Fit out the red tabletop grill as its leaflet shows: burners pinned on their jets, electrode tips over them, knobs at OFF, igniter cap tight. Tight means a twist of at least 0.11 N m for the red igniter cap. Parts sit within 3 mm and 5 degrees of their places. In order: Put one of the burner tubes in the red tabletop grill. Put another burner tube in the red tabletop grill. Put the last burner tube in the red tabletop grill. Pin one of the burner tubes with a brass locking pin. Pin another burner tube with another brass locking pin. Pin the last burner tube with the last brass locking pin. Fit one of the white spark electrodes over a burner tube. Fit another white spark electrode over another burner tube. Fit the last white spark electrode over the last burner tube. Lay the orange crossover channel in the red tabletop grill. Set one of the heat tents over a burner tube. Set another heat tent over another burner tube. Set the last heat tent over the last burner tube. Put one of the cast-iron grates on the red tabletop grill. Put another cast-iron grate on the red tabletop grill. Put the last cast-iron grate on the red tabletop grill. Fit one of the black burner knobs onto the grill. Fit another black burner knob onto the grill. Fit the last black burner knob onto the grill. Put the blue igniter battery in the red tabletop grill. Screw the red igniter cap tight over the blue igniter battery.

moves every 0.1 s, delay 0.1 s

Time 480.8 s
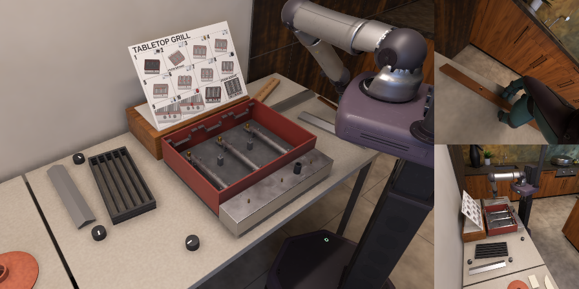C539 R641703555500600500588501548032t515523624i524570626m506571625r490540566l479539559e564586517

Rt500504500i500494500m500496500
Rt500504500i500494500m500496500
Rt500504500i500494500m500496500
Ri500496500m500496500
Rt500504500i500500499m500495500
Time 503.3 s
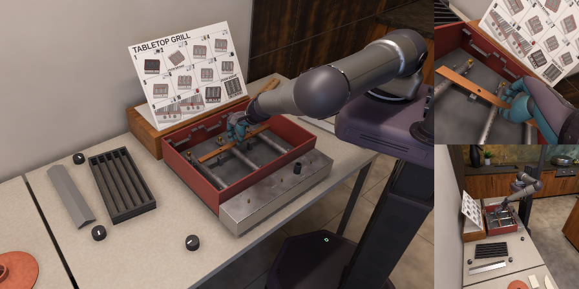C539 R518682479500600502443498582014t515531625i523559626m506560626r490543556l478542551e549579387

Re500502500
hold
hold
hold
R501499499
R501500498e504504495
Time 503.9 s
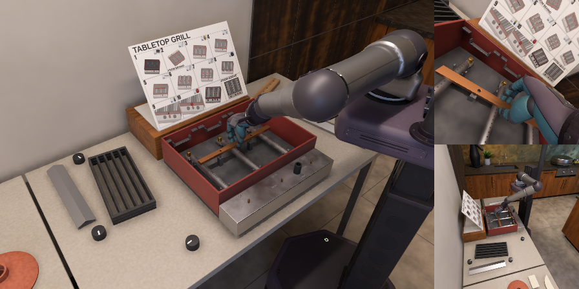C539 R518683479499600502443498582014t515531625i523559626m506560626r490543556l478542551e549581387

R501501498e505507494
Re505509494
R501502500
hold
R501502500
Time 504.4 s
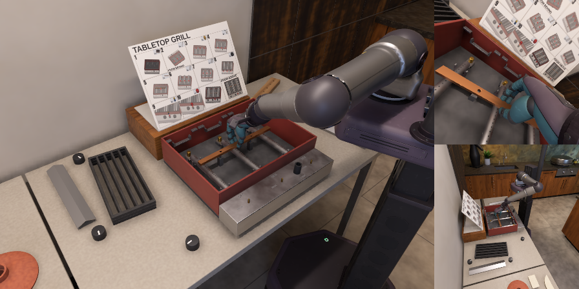C539 R518684479499600502443498582014t515531625i523559626m506560626r490543556l478542551e550584385

hold
R502501501
R502501501
hold
hold
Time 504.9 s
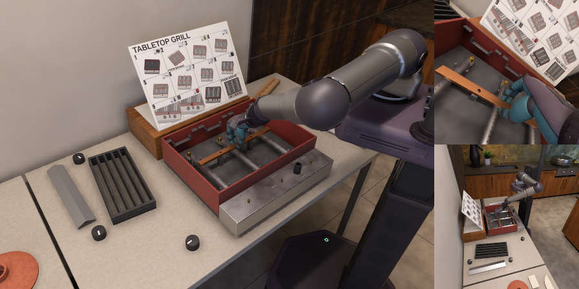C539 R518685479499600502443498582014t515531625i523559626m506560626r490543556l478542551e550584385

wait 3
R501500501
R501501501
R501502501
R501502500
R501502500
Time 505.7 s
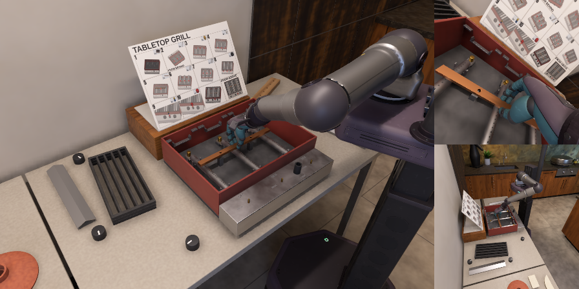C539 R518686479500600502443498582014t515531625i523559626m506560626r490543556l478542551e550585385

R501502500
R501502500
R501502500
hold
hold
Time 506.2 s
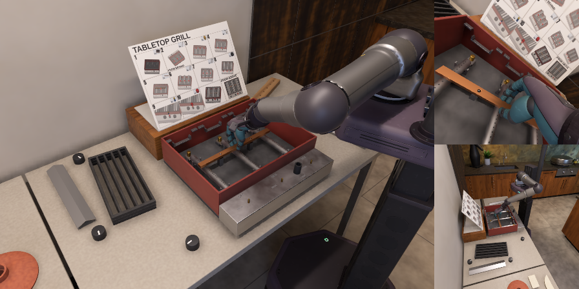C539 R518687479500600502443498582014t515531625i523559626m506560626r490543556l478542551e550586385

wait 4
R501500500
R501501500
R501502500
R501503501
R501503501
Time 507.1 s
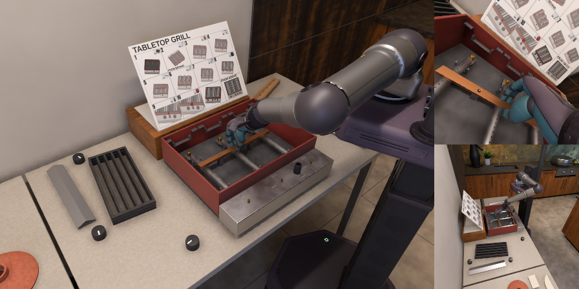C539 R518687479499600502443498582014t515531625i523559626m506560626r490543556l478542551e550587385

hold
R501501500
hold
R501501500
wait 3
R501502500
hold
hold
R501503500
hold
R502502500
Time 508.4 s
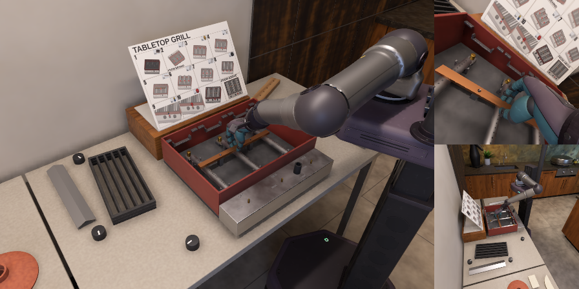C539 R518688479499600502443498582014t515531625i523558626m506560625r490543556l478542551e550588385

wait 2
Rt502508498i499495498m500497499
Rt501503500i500498500m500499500
Rt500499500i500501500m500501500
Rt500497500i500503500m500503500
R501503500t500494500i500505500m500505500
Rt500488499i500513499m500512499r500498504l500499504
Rt500487500i500511500m500509500l500499503
Rt500487500i500507500r500498507l501498506
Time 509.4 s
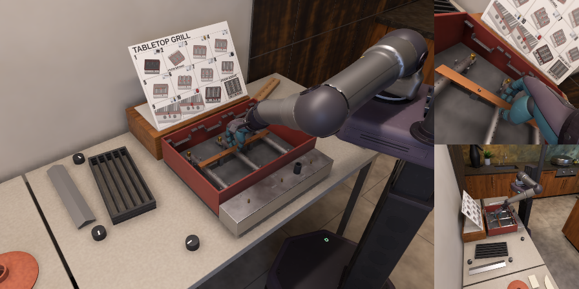C539 R518689479499600502443498582027t515527624i524568626m506569625r490542558l478541552e550589385

Rt500490500i500501500m500501500r500500504l500500503
Rt500491501r500500504l500500503
Rl500500502
Rt500501501i500498500m500499500r500499503l501499503
Rt500507500i500496499m500496499r500499501l501499501
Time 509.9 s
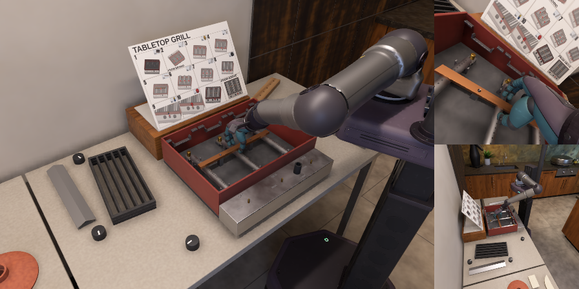C539 R517689479499600502443498582038t515519624i524571625m506572625r490541564l479540558e550588386

Rt501511499i500495499m500495499r500500497l500500498
Rt501511499r500500497l501500497
R501502501t500501501i500503501m500503501r500500502l500500502
Rr500500502l500500502
R501497501t500494501i500505501l500500502
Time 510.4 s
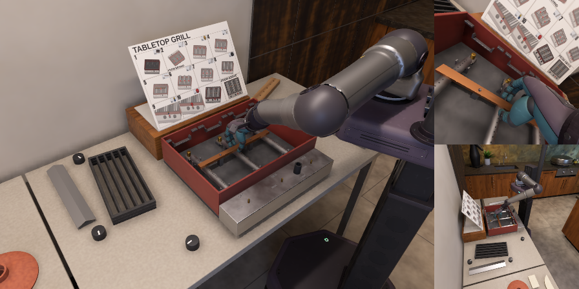C539 R518689479500600502443498582029t515526624i524570625m506570625r490540565l479539559e550588385

R501491500t500494501i500502500m500502500r500500501l500500501
R501483500t500493501
R501478501t500498500
R504472503t500497499i500504500m500504500
R508465506
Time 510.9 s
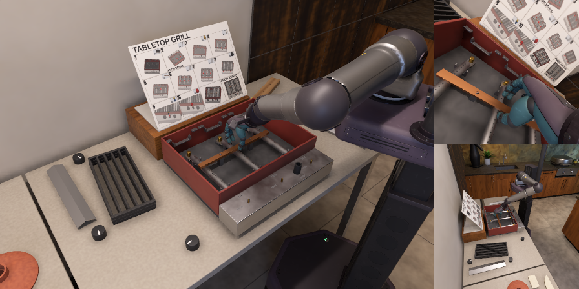C539 R518684479499600502443498582037t515520625i524572625m506572625r490540566l479539560e550585385

R510459509t500494500i500507500m500507500
R511455511e501458507
R515462518500499500500t500495500i500505500m500505500e497469510
R523475528
R530487538t500496500i500504500m500504500
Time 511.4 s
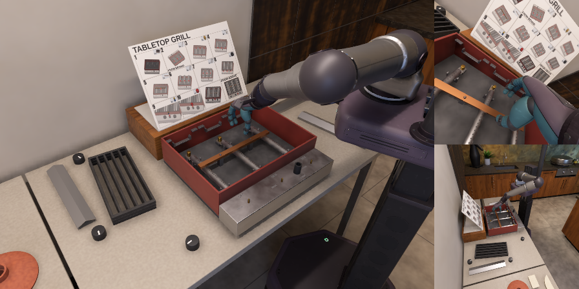C539 R521668483499600502442498582052t515514624i524580626m506580625r490540566l479539560e550571387

R534494543499499500500
R536496545t500496500i500504500m500504500
R537496545499498500500
R536497546t500496500i500504500m500504500
R535497546
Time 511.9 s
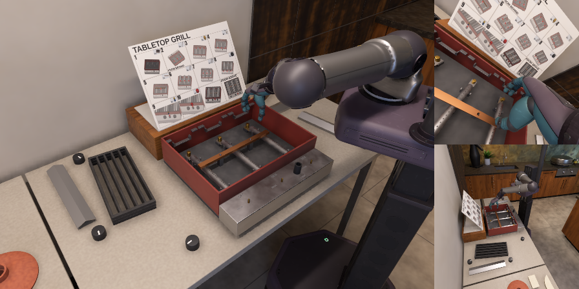C539 R536666502500600501441499581062t515509624i524585626m506585625r490540566l479539560e538583401

R536498546499499500500t500496500i500504500m500504500
R537497546499499500500t500497500
R538497546499498500500t500496500i500504500m500504500
R538497546
R536501545
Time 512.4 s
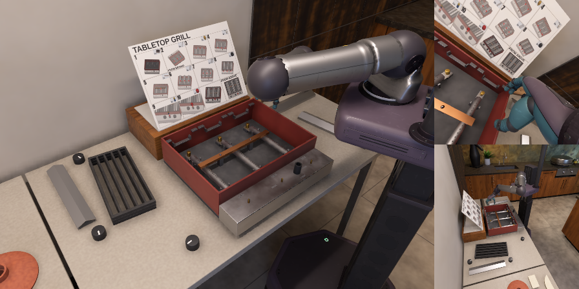C539 R549665518500600500439500580071t515504625i524590626m506590625r490540566l479539560e530590421

R533506544
R530511544t500499500e499523562
R529514544e503524561
R528515545e506523559
R527516545500500500500e509521557
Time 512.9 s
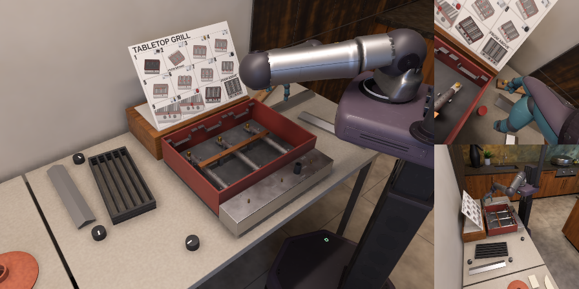C539 R561668536500600500439500579074t515502625i524591626m506591625r490540566l479539560e527598447

R527515545e512519555
R528515545e515517554
R528515546e518516553
R527514546e520514551
R526513545e522513548
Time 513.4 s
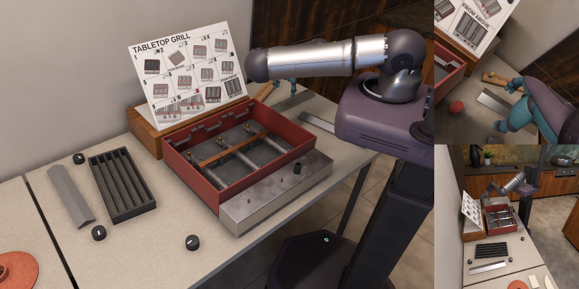C539 R572674555500600499439501579074t515502625i524591626m506591625r490540566l479539560e532606470

R526513544e524511546
R524515539e523512539
R520522530
R514527521
R511530516
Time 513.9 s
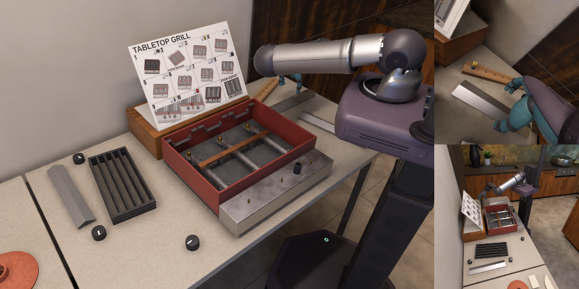C539 R581681571500600499439501579074t515502625i524591626m506591625r490540566l479539560e542611488

R509528513
R507523511
R506516508e508500511
R504509505e505493510
R503504502e502490508
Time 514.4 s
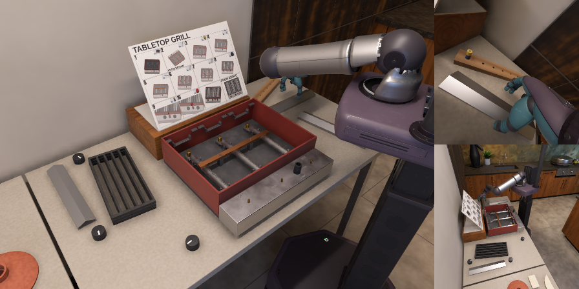C539 R585691576500600500439500579074t515502625i524591626m506591625r490540566l479539560e547615494

hold
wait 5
R500499499
hold
hold
R500507500t500502500i500499500m500498500
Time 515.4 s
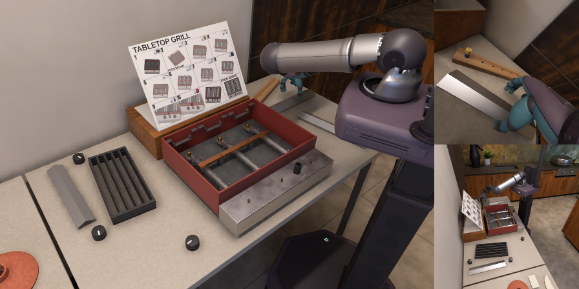C539 R585692576500600500439500579074t515502625i524591626m506591625r490540566l479539560e547613495

R499514500501500501500t500507500i500497500m500496500r500500498l500500498
R500520501t500502500i500499500m500499500r499500500l501500500e505503505
R500521502502500502500t500506500i500497500m500497500r500500499l500500499e506498509
R500518502t500498500i500500499m500501500r500500501l500500501e506497509
R500514501i500500499r500500501e504499506
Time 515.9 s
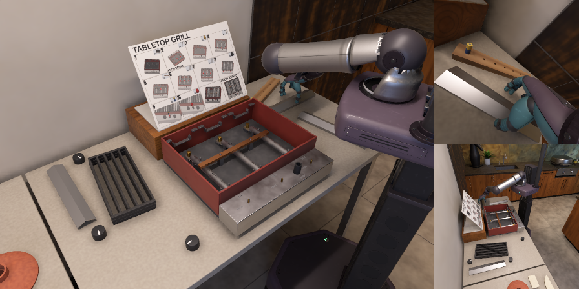C539 R584698577499600501439499579067t515507625i524589626m506588625r490540565l479539559e549614497

R500511500i500501500
R501509499
R501507499
R501505499
hold
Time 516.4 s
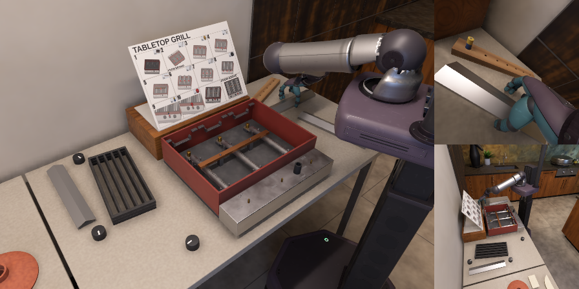C539 R584703577498600502439498579070t515505625i524589625m506589625r490540566l479539559e550614499

R500502499
hold
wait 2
Rt500504500i500495500m500495500
hold
Ri500495500m500495500
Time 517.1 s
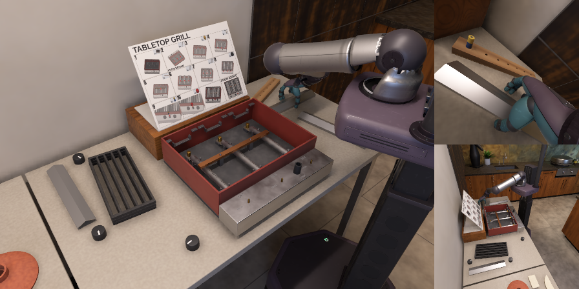C539 R584703577498600502439498579069t515505625i524588625m506589625r490540566l479539560e550615498

Rt500504500i500495500m500495500
Rt500504500i500495500m500495500
Rt500504500i500495500m500495500
Rt500504500i500495500m500495500
Rt500505500i500499500m500499500
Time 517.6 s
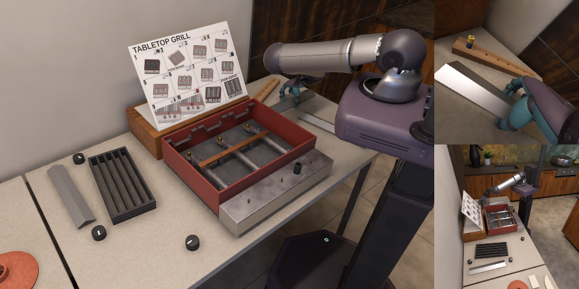C539 R584703577498600501439498579056t515509624i524579625m506579626r490540566l479539560e550615498

Rt501504500i500499500m500499500
Rt501509500i500497500m500497499r500500498l500500498
Rt501512499i499494499m500494498r500500497l501500497
hold
Rt501513499i499493499m500493499r500500497l501501497
Rr500500497
Rl500500498
Rr500500497l500500498
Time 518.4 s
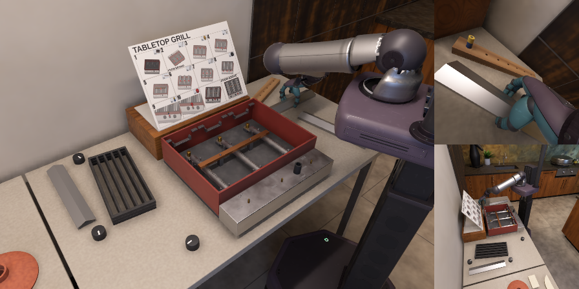C539 R584703577498600501439498579054t515510624i523579625m507579625r490540561l479540555e550615498

hold
Rr500501497l500501498
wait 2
R501497500t500513499r500501498l500501498
R501495500
R501493500
R501491499r499502499
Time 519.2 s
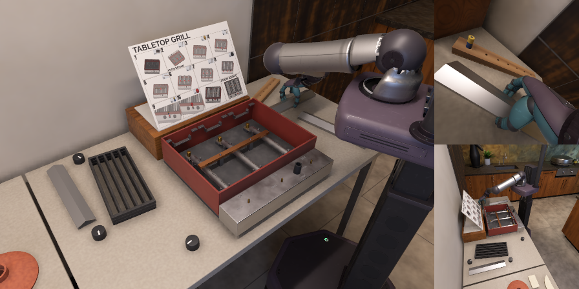C539 R584703577498600501439498579054t515510624i523579625m507579625r490541556l478541551e550615499

R500490499
R500491499
R500491499
R501493499
R500494499
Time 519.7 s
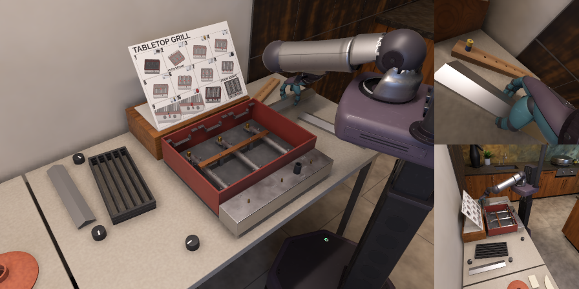C539 R584700577498600502439498579054t514510624i523579625m507579625r490543556l478542551e550613498

hold
hold
hold
hold
hold
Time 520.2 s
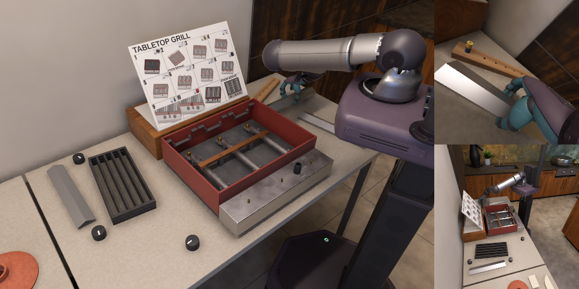C539 R584699577498600502439498579054t514510624i523579625m507579625r490543556l478542551e549612498

hold
R502490498
R502482497
R503475497e494490497
R502473497
